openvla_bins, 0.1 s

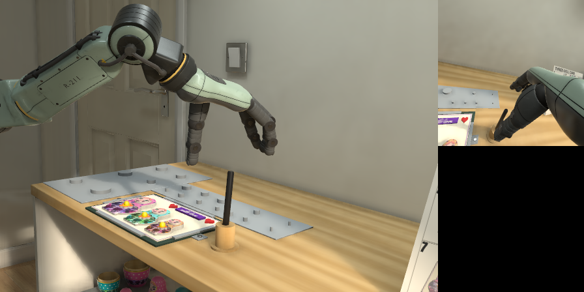R 15 4 856, 11 88 46, 96 -21 19, 107, tips 19 -8 149, 27 115 152, 5 120 150, -17 121 145. Camera 1140, 3 -98 -18

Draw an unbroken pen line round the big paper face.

128 127 129 140 133 130 237 128 128 128 128 128 128 128 128 128 128 128 128
